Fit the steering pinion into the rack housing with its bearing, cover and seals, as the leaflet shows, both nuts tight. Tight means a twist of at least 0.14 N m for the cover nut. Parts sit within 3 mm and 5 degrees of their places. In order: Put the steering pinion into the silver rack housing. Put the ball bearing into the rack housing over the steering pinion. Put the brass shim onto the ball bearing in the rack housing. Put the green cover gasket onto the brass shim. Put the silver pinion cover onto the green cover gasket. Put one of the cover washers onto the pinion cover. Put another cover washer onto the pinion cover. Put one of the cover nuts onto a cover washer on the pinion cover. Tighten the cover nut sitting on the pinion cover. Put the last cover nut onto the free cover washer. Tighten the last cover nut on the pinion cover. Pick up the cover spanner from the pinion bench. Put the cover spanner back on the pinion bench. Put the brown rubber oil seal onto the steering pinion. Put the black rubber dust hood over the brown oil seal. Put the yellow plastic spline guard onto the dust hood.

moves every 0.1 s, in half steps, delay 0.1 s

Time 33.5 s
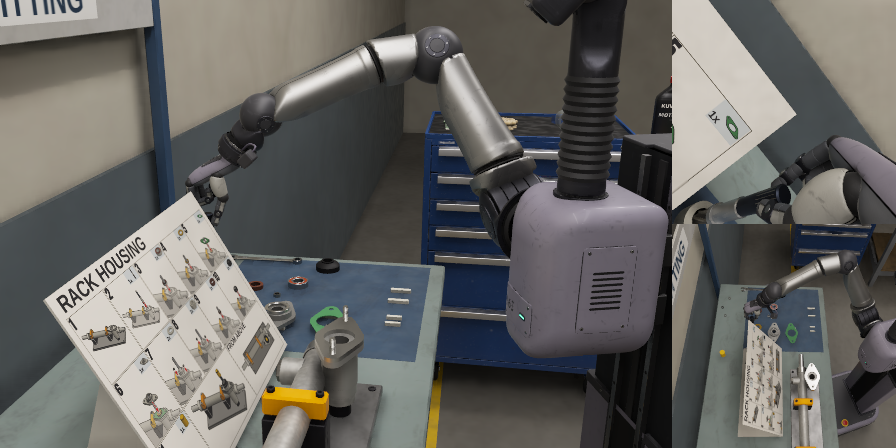C518 R444595536501600500401500516004t514527604i513551605m505538553r492536547e540529543

R504464499
R504464499
R504464499
R507460496
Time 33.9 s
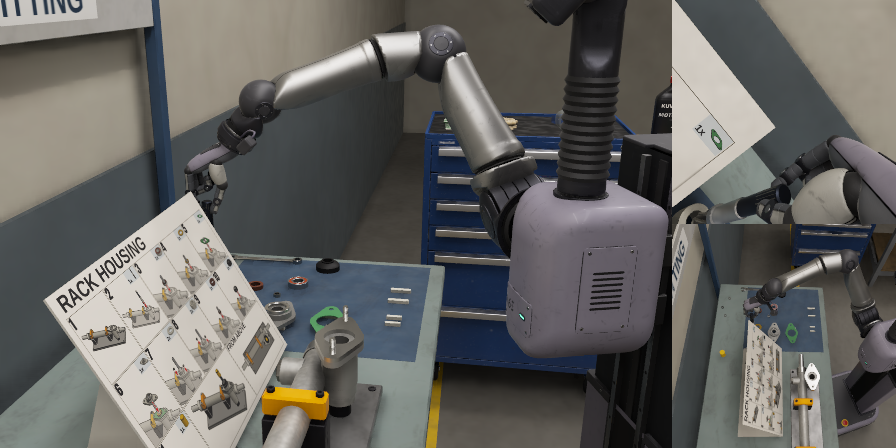C518 R444589536500600500401500516004t514527604i513551605m505538553r492536547e541528544

R511458493500498500500
R515456493
R519456492
R526458488502496500500e523500519
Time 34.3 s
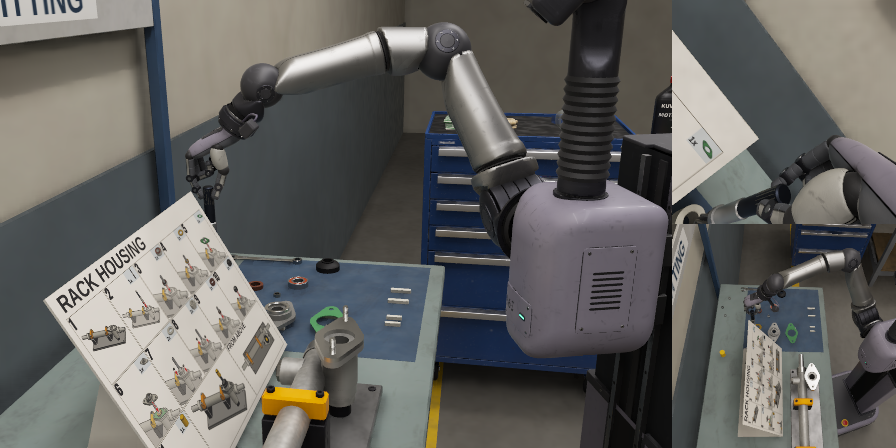C518 R446583536501600500401501515004t514527604i513551605m505538553r492536547e543527544

R535460484502494498500e521530567
R539458483500492500500e517552593
R540456487500494502500e512560588
R540456487500494502500e507552566
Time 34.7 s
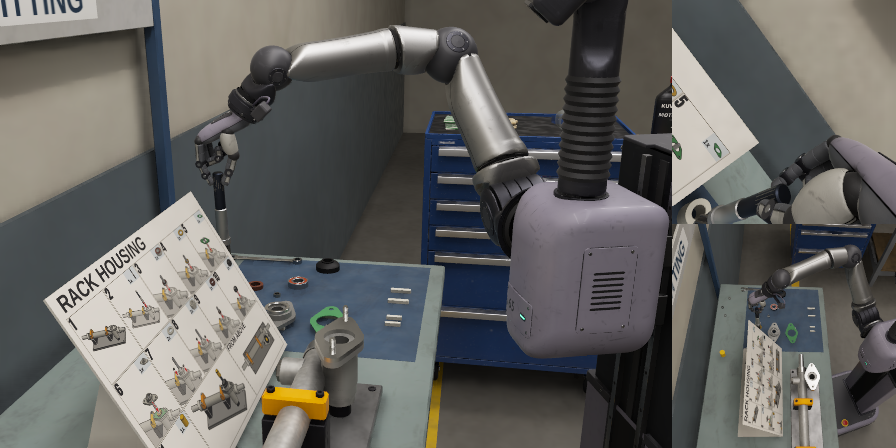C518 R451576533501600501401501512004t514527604i513551605m505538553r492536547e547531553

R541460481500492500500e505542548
R540464468500490500500e505528530
R539468456500488500500e504516516
R542470449500488500500t500520492i503480491e503510512
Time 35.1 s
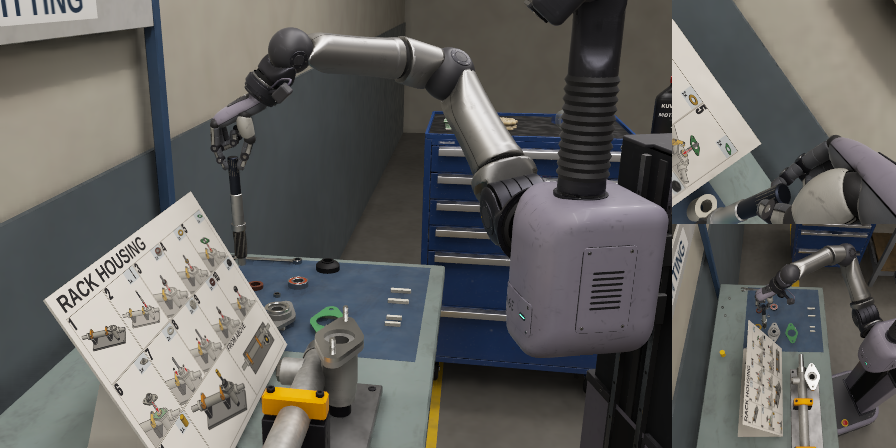C518 R458569530500600501400500507004t514528604i513551605m505538553r492536547e549539563

R544474449500486498500e503510512
R546476449500486498500e499516513
R546478451500486500500t505519493i497482492e492520512
R546476449500488500500t509518493e488518511
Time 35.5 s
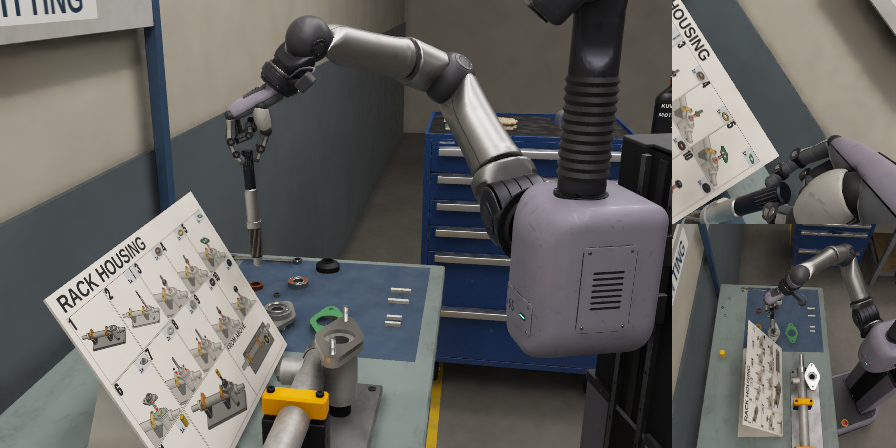C518 R466565521500600501400500499001t507529603i521548604m505538553r492536547e549541565

R545474447500486500500t511518493i495483492e485516507
R542482441502486498500t504511496e480512501
R539492436500484498500i498492496e477510497
R536496432500484498500t502493505i495508505m500498510r500498508e473508492
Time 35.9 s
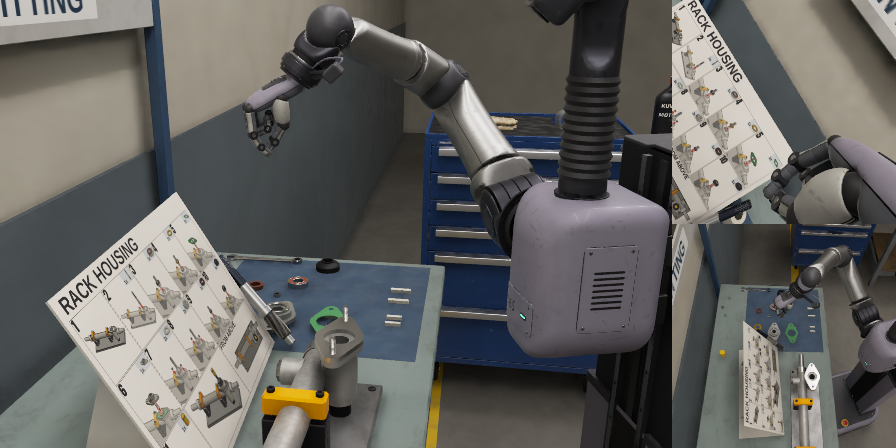C518 R474561512500600501400500490000t511541599i519539601m505538553r492536547e546544566

R537496428500484500500t503493505e473504490
R537496430500484500500t504496504i498505503
R537494428500484500500i499499501
R535494428500484500500t503508497i501491496m500500499r500500499
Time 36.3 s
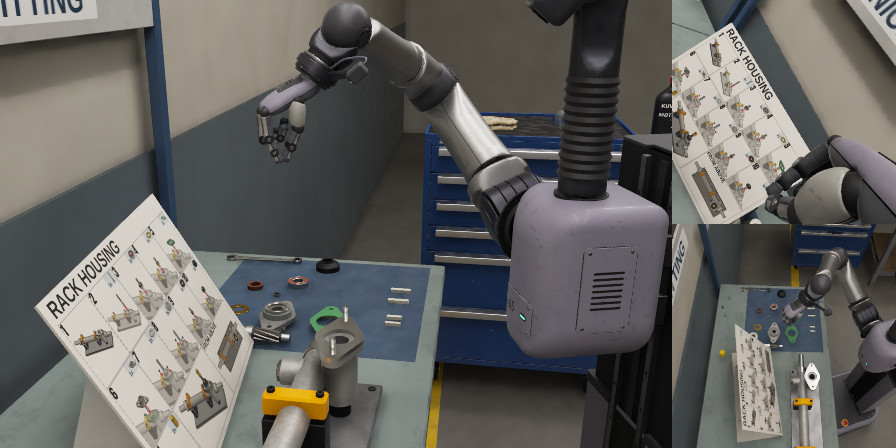C518 R481560500500600501402500480000t511535604i514546605m505536562r492534555e542544564

R535494427500484500500t503517493i503482492m500500497r500500498e488478472
R533492429500484500500t504523489i505478488r500500497
R534494431500484498500t504522490i504479490m500500497
R534496433500484498500m500500497r500500498
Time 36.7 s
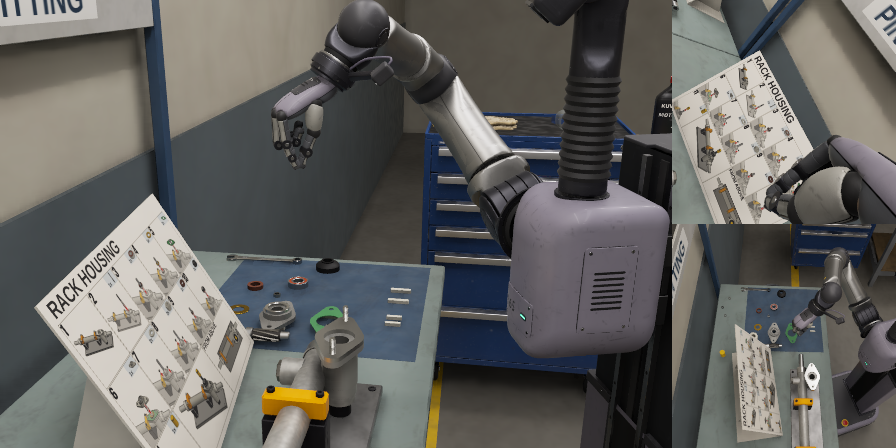C518 R487559487500600502404500470000t510537604i514542605m505536560r492534553e540540559

R534500435500486500500r500500498
R531500446500488500500m500500497r500500498
R523498456498492500500t507514493r500500498
R521498465498494500500i502490494m500500498r500501498
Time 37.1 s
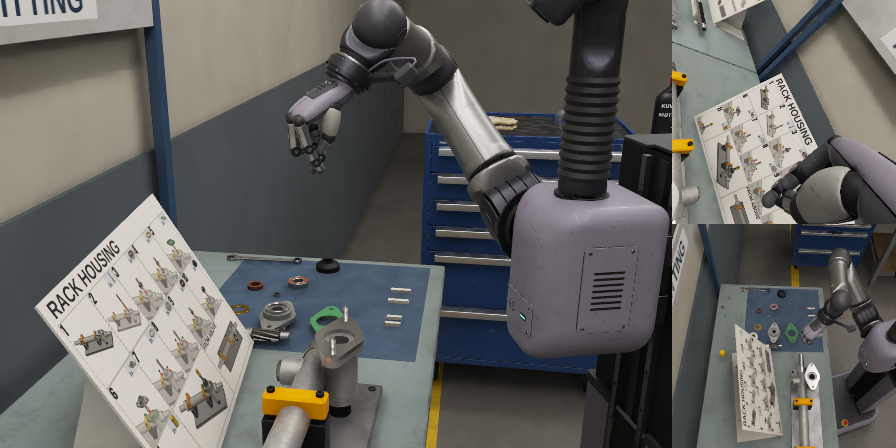C518 R493559476500600502408501462000t508544601i516532601m505537557r492534550e539536554

R519500465500494500500m500500498r500501498
R521500465500494500500m500500498r500501498
R521502467t507513494m500500498e492492483
R517504474500498500500m500500498r500501499
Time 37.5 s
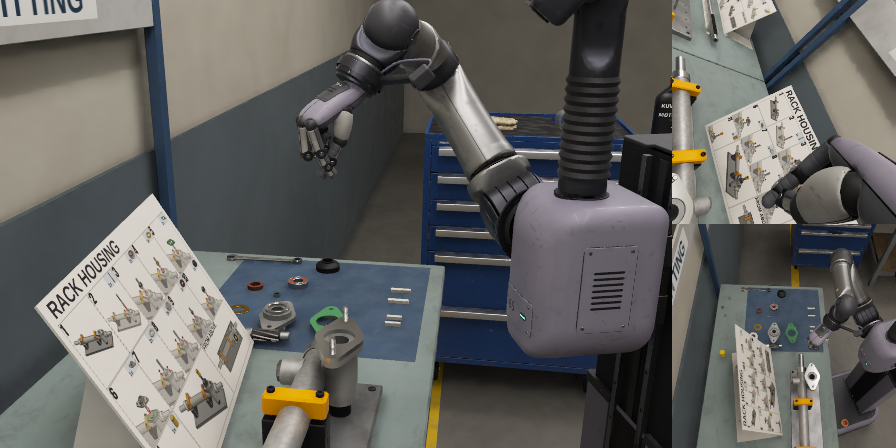C518 R497559469500600501409500458000t508544601i516532601m505537556r492535548e539533550

R513506483m500500498
R507506486m500500498
R508506488
R507506486
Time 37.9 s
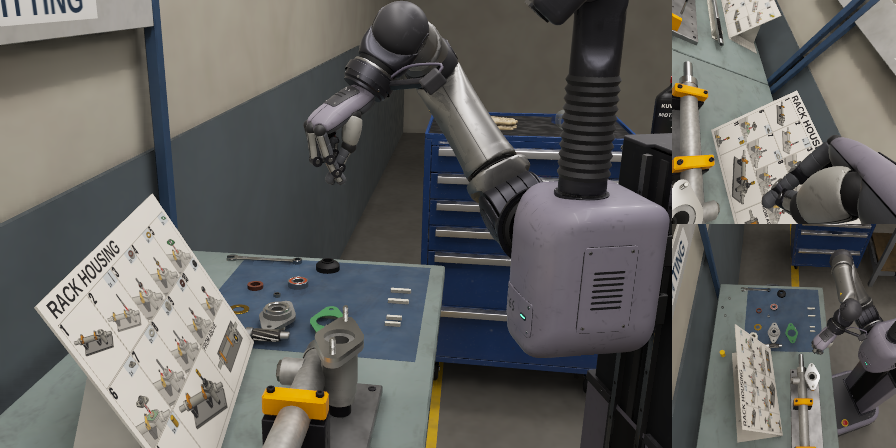C518 R499560466500600501409500458000t508544601i516532601m505538554r492536547e538533549

R506506488
R504504491
hold
hold
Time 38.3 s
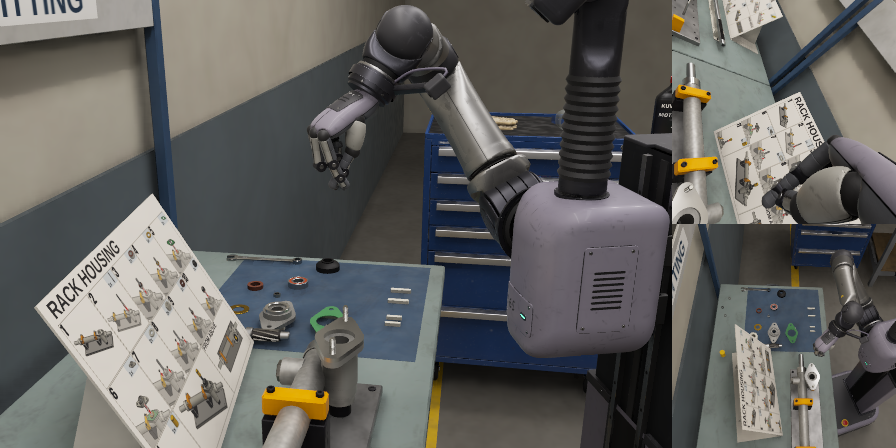C518 R500561464500600501409500458000t508544601i516532601m505538553r492536547e538532548

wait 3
R500500498
hold
hold
B496500500
B483500500
R503498497 B468500500
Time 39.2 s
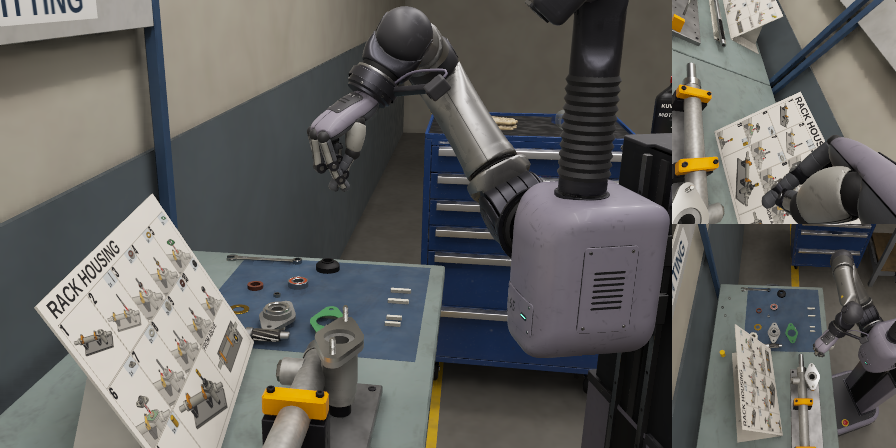C518 R500561464500600501409501457000t508544601i516532601m505538553r492536547e539532548

B456500500
B451500500
B455500500
B466500500
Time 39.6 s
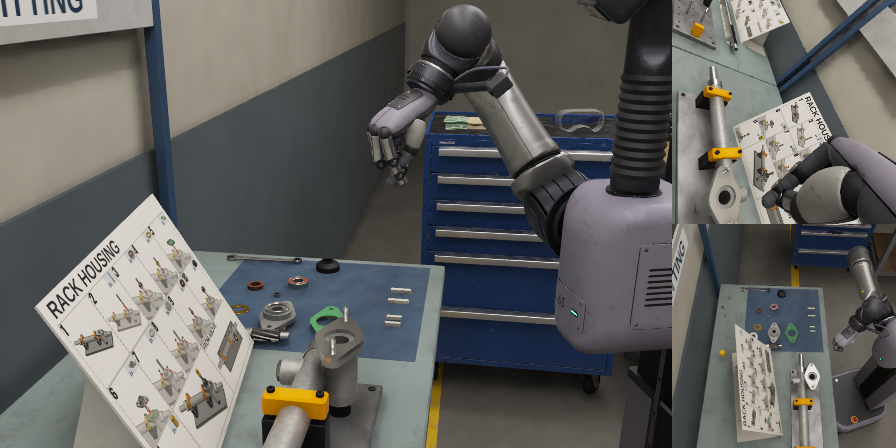C518 R521561467499600501410500457000t508544601i516532601m505538553r492536547e556532550

B483500500
hold
hold
hold
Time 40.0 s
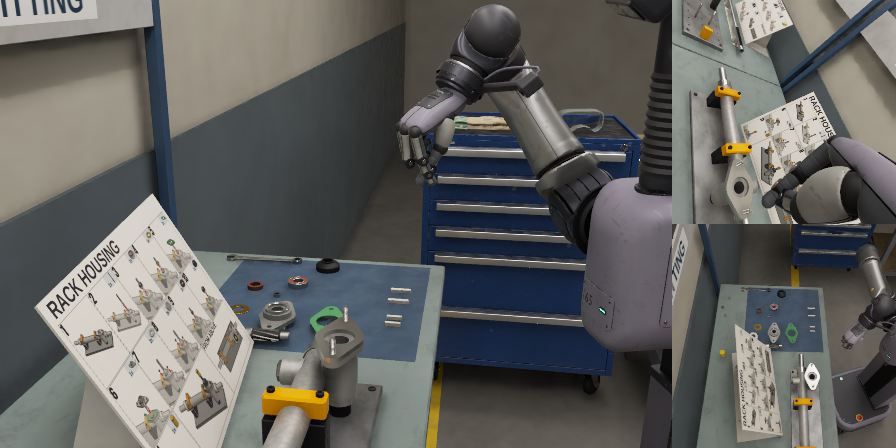C518 R527561467500600501409500457000t508544601i516532601m505538553r492536547e565532551

hold
hold
hold
hold
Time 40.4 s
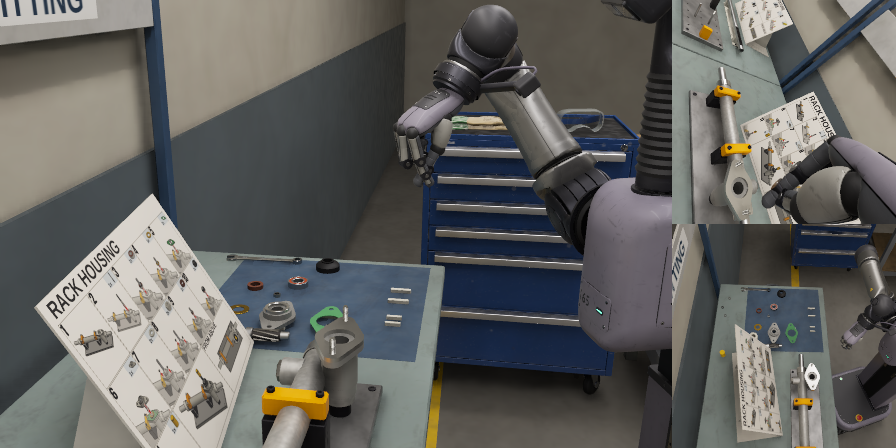C518 R527561467500600501409500457000t508544601i516532601m505538553r492536547e565532551

hold
hold
R480512519500490500500
R457526538500480500500t506509496i501494496m500499500r500500501
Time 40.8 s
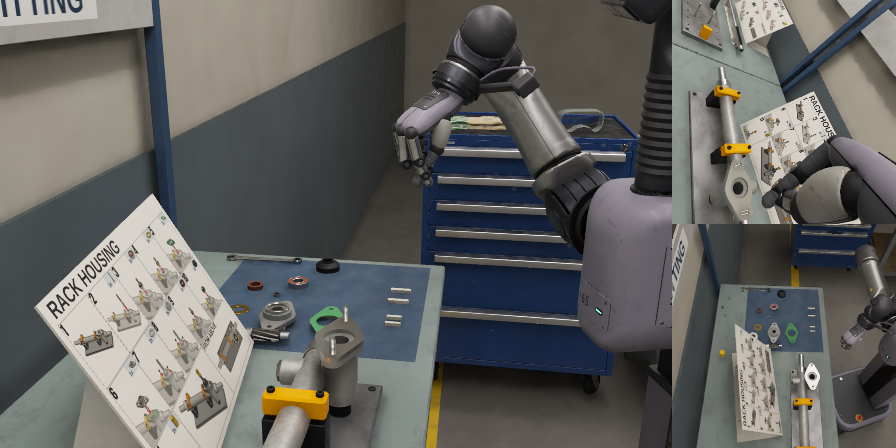C518 R526561467500600501410500457000t508544601i516532601m505538553r492536547e565532551

R440540553500474500500t505496501i499506502m500499504r500499504
R434544554500472500500t505489503i498513504m500499507r500500506
R435542556500472500500t505479503i497523504m500499504r500498507
R437538557500472500500t505486504i497516504m500500502
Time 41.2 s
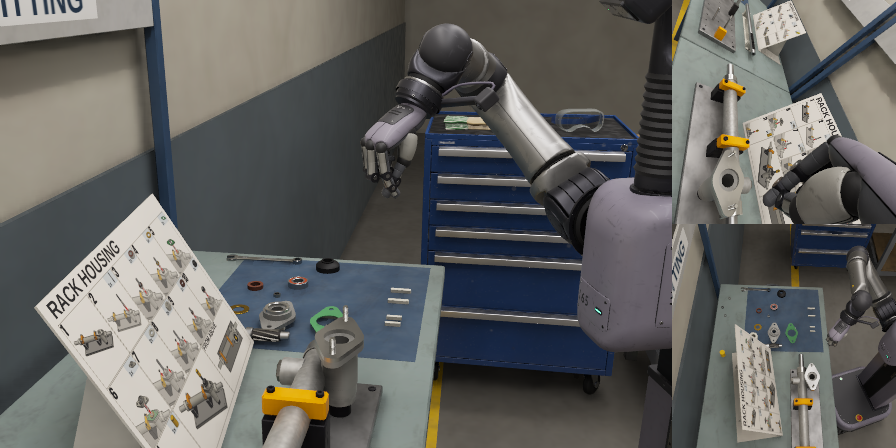C518 R516568477500600501418501443000t507543600i516534601m505537558r492535552e561540559

R440536559500472500500t505480504i497521504m500500504
R443538558500472500500t503486501i499513501m500499503
R447548557500472500500m500500502e489558531
R452558558500470500500t500495500m500500501
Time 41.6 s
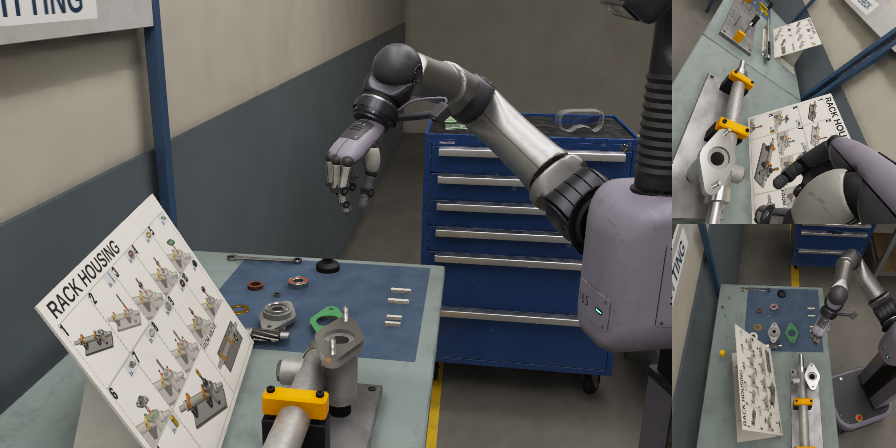C518 R505575488500600501429501429013t513521604i513557605m505536562r492534555e559550566

R454568560500470500500
R454572558500470500500
R455572555502468500500
R455570555502468502500
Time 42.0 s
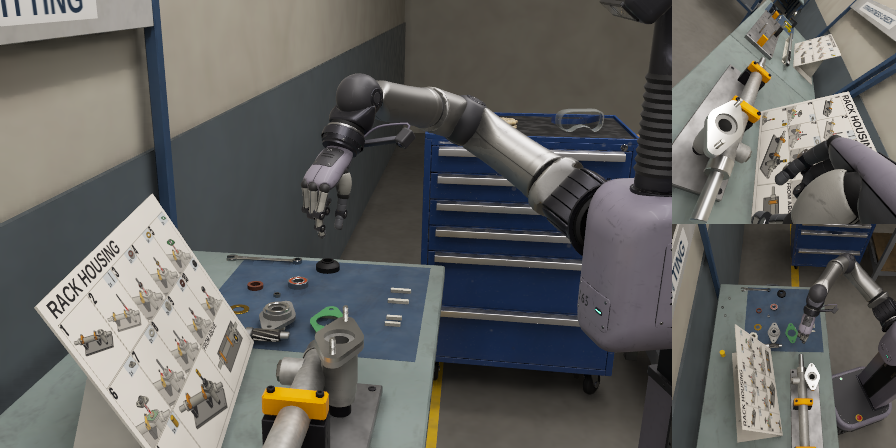C518 R496588499500600500444500417017t512518604i513560605m505536563r492534555e558560571

R455570555500468502500
R454570558500470502500
R452568560500470500500
R453568556500470500500
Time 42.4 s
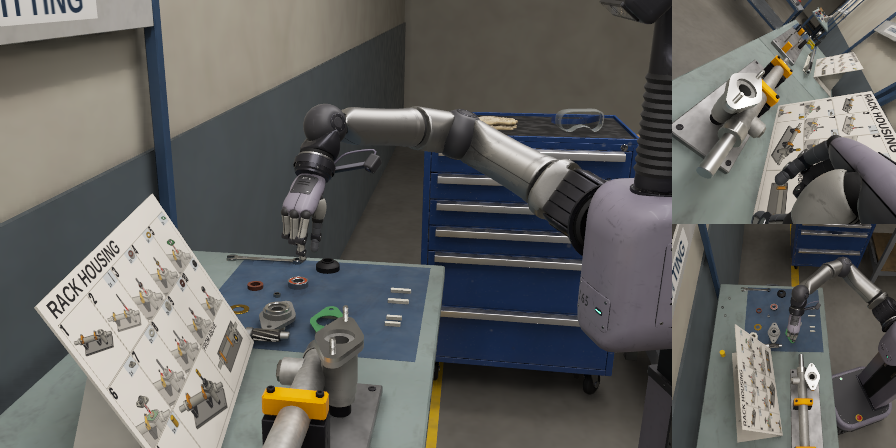C518 R488601510500600501462500408017t512518604i513560605m505536563r492534555e556567572

R466566540500476500500
R479564523500484502500
R487560513502490502500
R488560511502492502500
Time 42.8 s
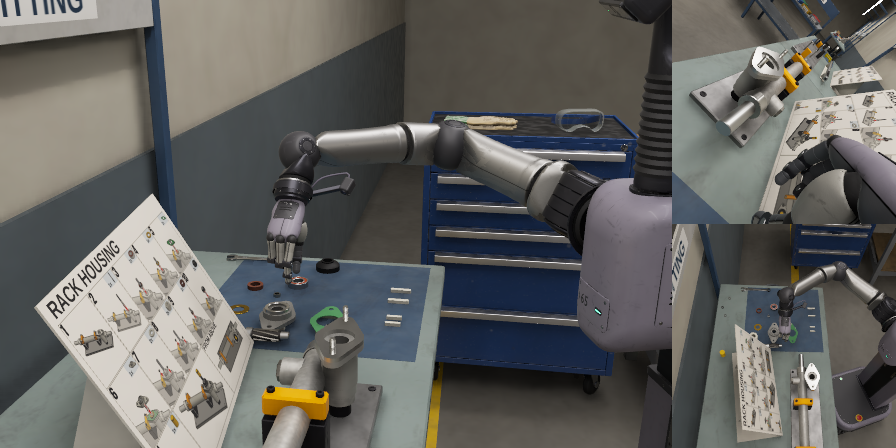C518 R482613517500600500475500403017t512518604i513560605m505536563r492534555e552571571

R486564511500492502500e487528495
R485566514500492500500
R485566514500492500500
R487560513500492500500
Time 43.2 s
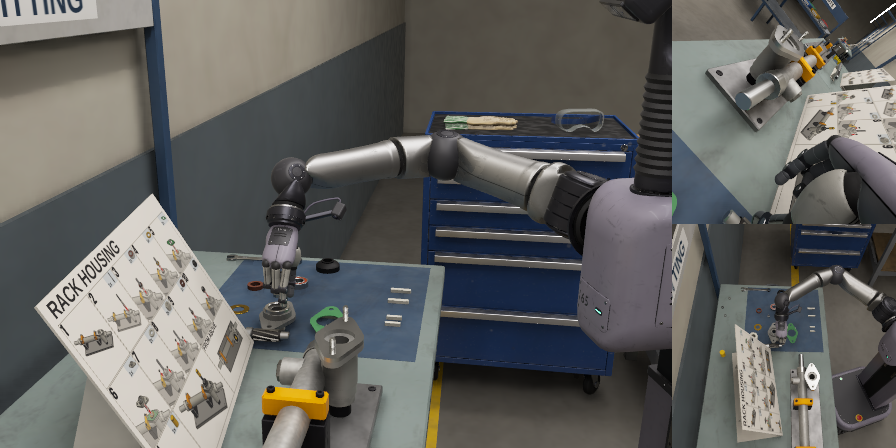C518 R479625520500600501480500402017t512518604i513560605m505536563r492534555e549576569

R492540508
R497518505
hold
hold
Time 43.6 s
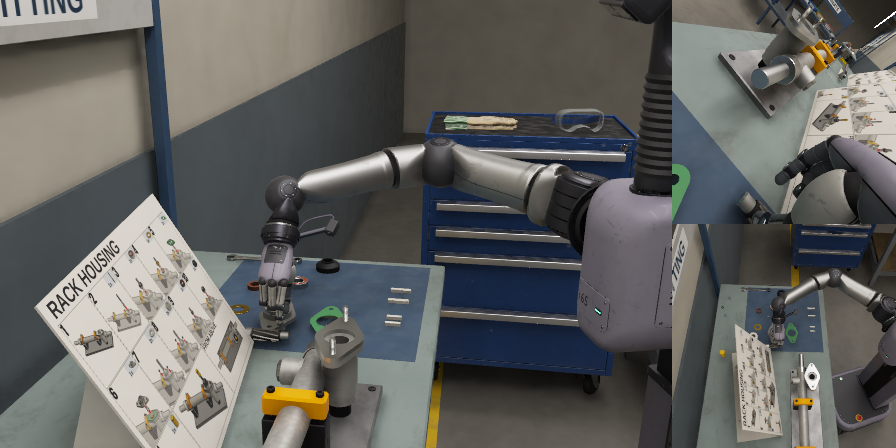C518 R477632521500600500483500401017t512518604i513560605m505536563r492534555e547579568

hold
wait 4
R502510500
R502522500t500501500
R502534498t500506499i500495499m500500499
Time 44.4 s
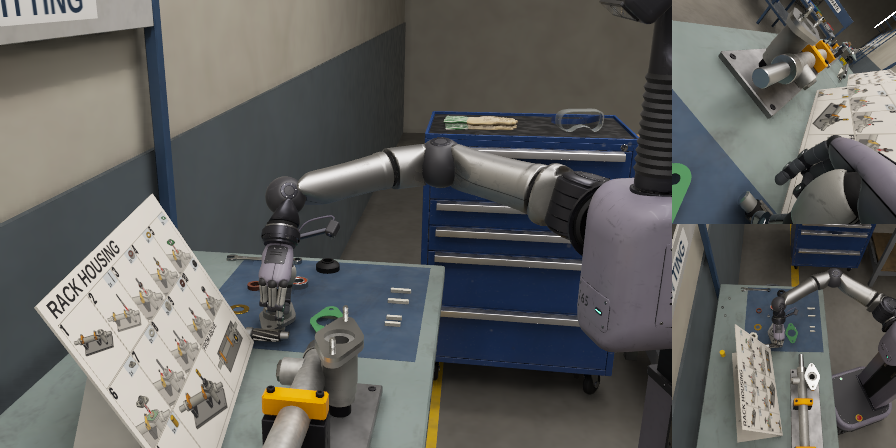C518 R477633521500600500483500401017t512518604i513560605m505536563r492534555e547579568

R501534496t500501500i499500500m500501500
R503528495t500506499i500495499m500500499r500500499
R503520497t500498501i500502501m500500501r500500501
R503516497
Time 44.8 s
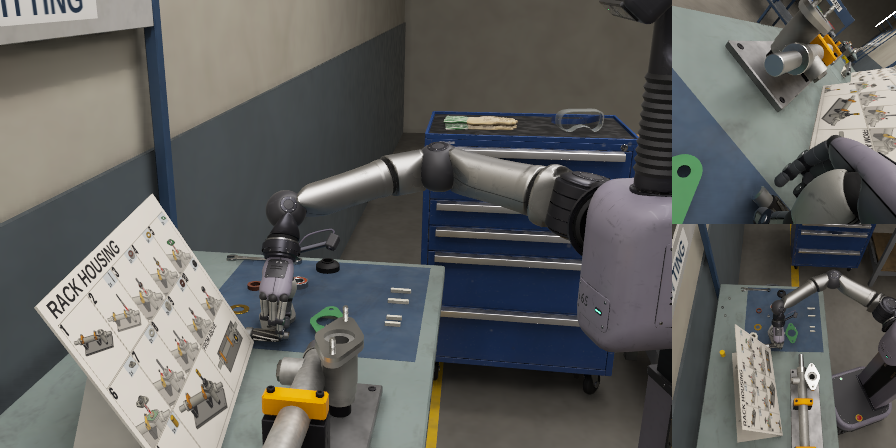C518 R477639521500600500483500401012t512522604i513557605m505537562r492534555e547581567

R502514498r500500501
hold
hold
R502500498
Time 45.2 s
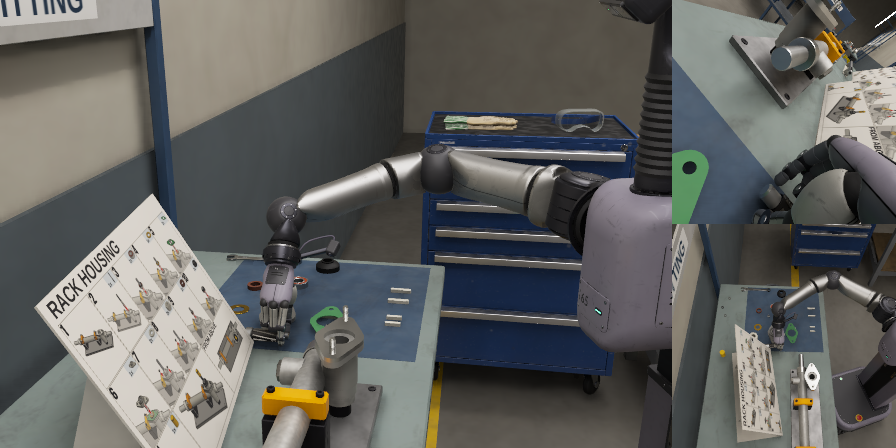C518 R477641521500600500483500401016t512520605i513560606m505536563r492534556e546582567

Rt500507500i500494500
hold
Rt500507500i500493500
Rt500506500i500493500
Rt500500499i500493500
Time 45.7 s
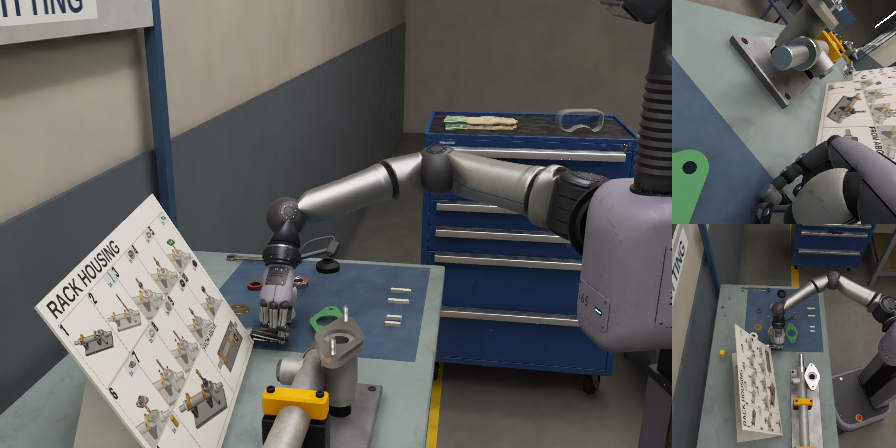C518 R477641521500600500483500401006t512526605i513553606m505537563r492534556e546582567

Ri501493500
Rt501509497i502492497m500500499r500500499
Rt502518495i503487494m500500497r500500497
Rt503524491i503482491
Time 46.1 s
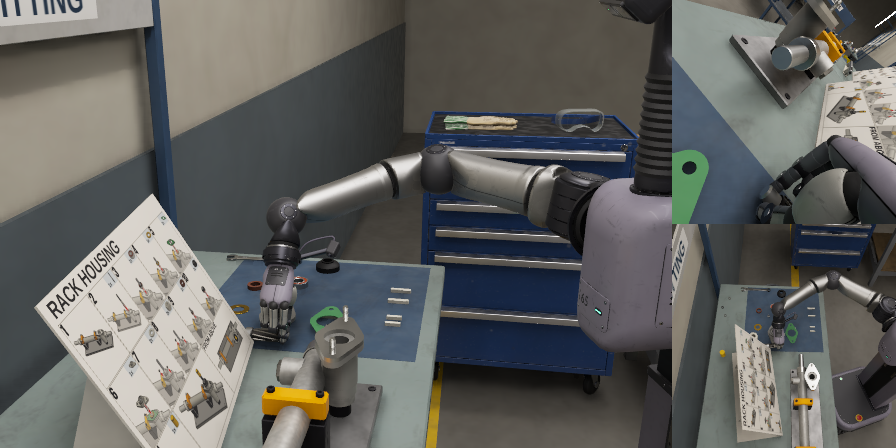C518 R477641521500600500483500401003t513527604i514548606m505537562r492534555e546582567

Rt502522492m500500497r500500497
Rt502519492m500500497r500500498
Rt501519493r500500498
Ri500480491m500500497r500500498
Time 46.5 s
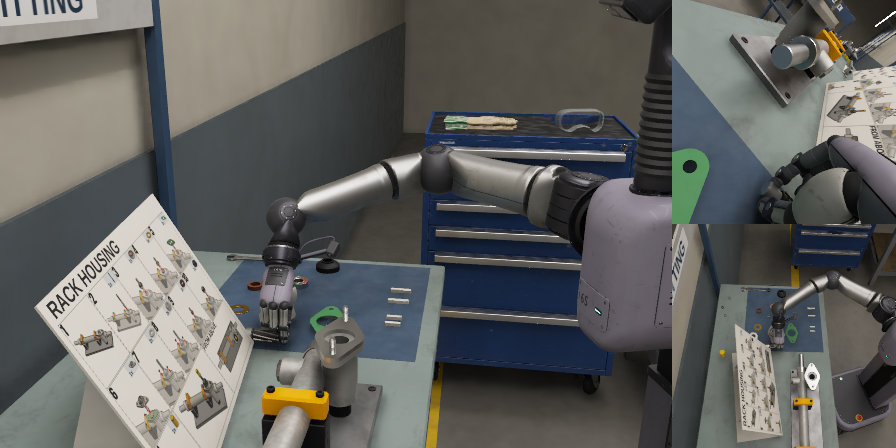C518 R477642521500600500483500402001t514529604i517549606m505537558r492534552e546582567

hold
Rm500500497r500500498
hold
R502494500
R506494499t502519492i502481491m500501498r500501498
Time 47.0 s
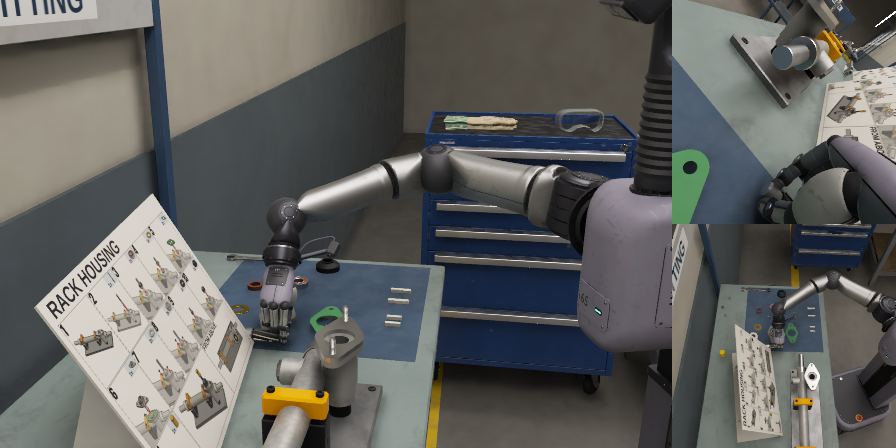C518 R477642521500600500483500402001t514529604i515549606m505537555r492534549e546582567

R508492498
R510490498
R509488496
R510488498r500501499
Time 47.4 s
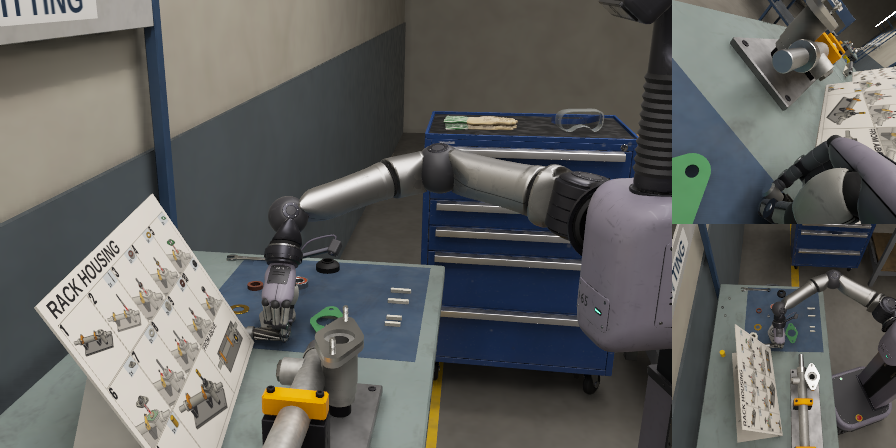C518 R478641521500600500483500401001t513529604i513549605m505538553r492535548e547581568

R516490496
R523490495
R533492491
R537494490
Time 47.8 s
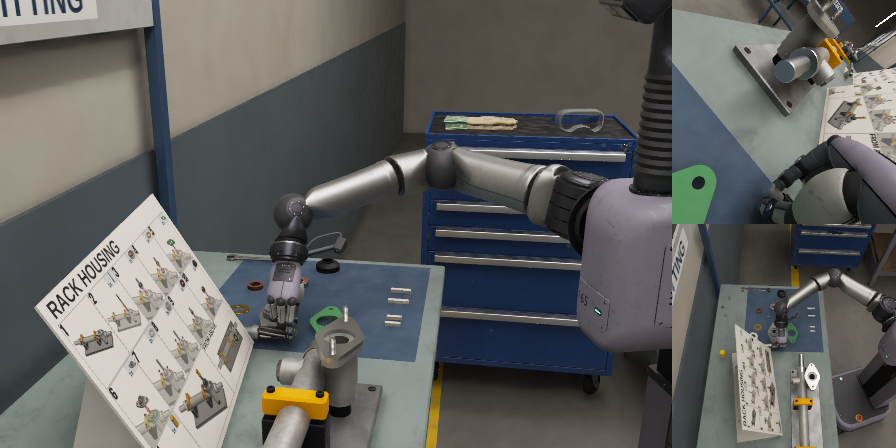C518 R481639520500600500483500401001t513529604i513549605m505538553r492536547e549581569

R537496492
R536494494
R536494494
R538494494e525506519
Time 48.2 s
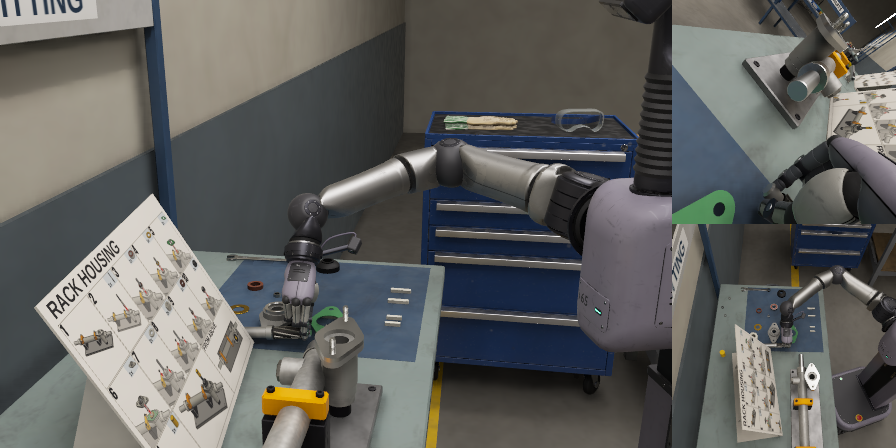C518 R487639519499600501483500402001t513529604i513549605m505538553r492536547e553580573

R535492492
R534492494500498500500
R533494492
R535496492
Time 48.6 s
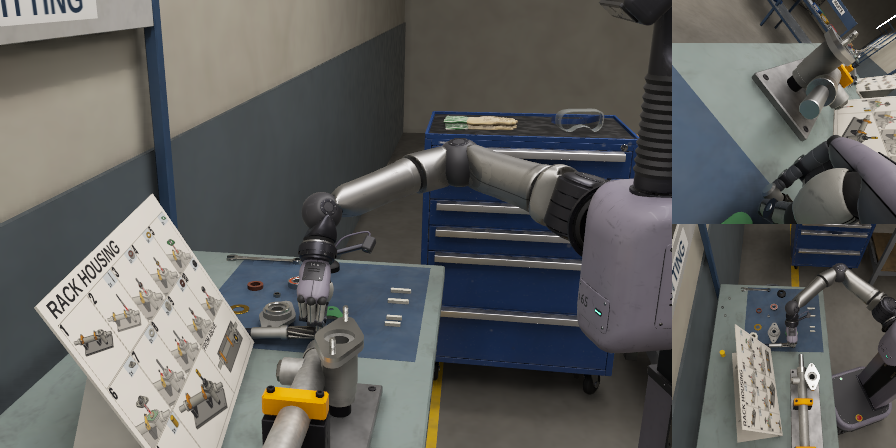C518 R494638518499600501483500401001t513529604i513549605m505538553r492536547e557581576

R539498489
R541498489
R540498487
R540500487
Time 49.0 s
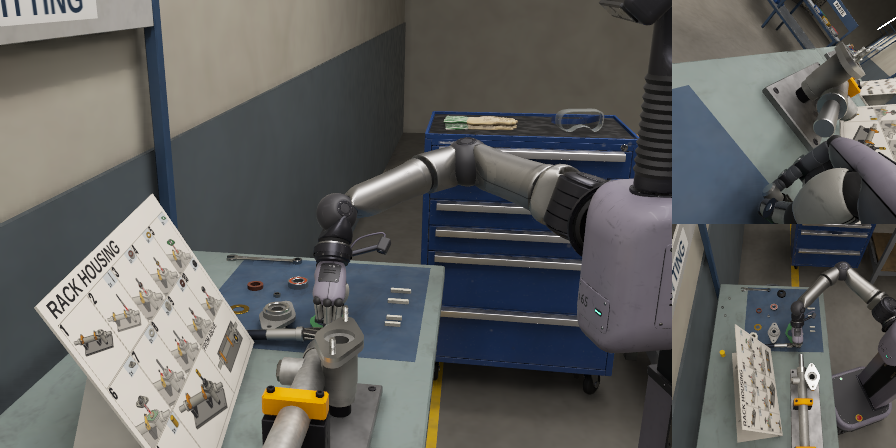C518 R500639517499600501484500401001t513529604i513549605m505538553r492536547e562581579

R538502485
R538502487
R532500489
R527502492
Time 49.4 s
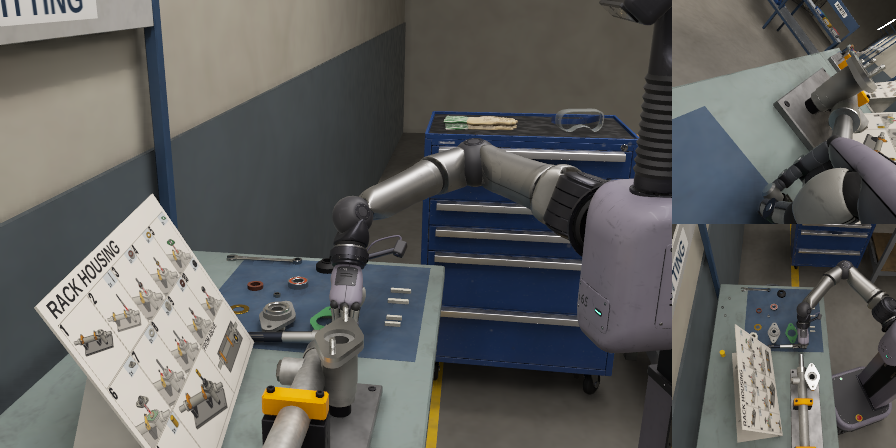C518 R507639515500600501483500401001t513529604i513549605m505538553r492536547e566582581

R519504494
R513506495
R509504496
hold
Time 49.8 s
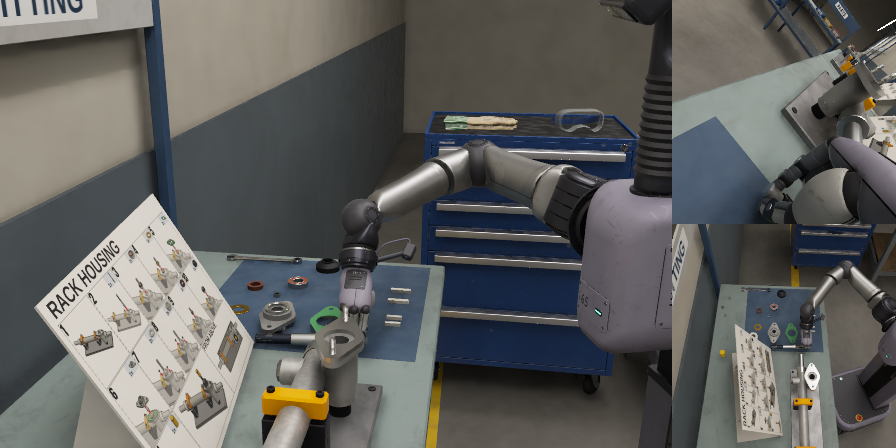C518 R510641514500600500484500401001t513529604i513549605m505538553r492536547e568583582

hold
hold
R503500497
R503502497t502515495i502486495r500501500
Rt501505499i501495499r500501500
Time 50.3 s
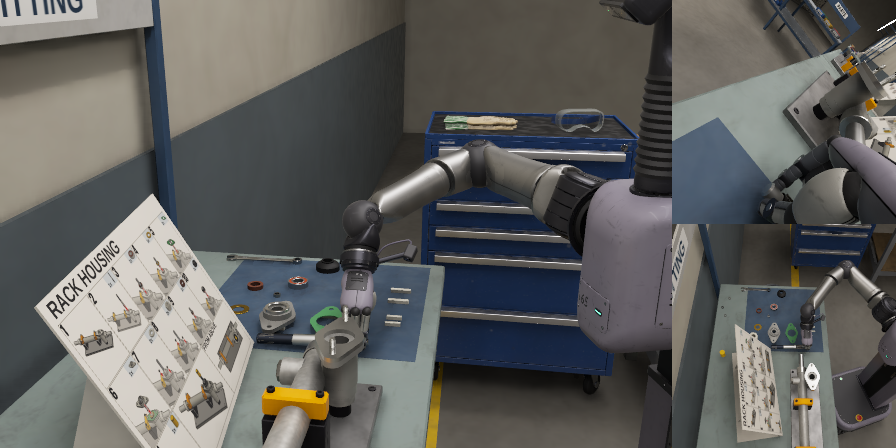C518 R511641514500600500484500401001t513529604i513549605m505538553r492536547e568583582

R502500498t500499500i500501500r500499500
Rt500498500i500502500r500499500
Rt500497499i500503499
Rt500496500i500503500
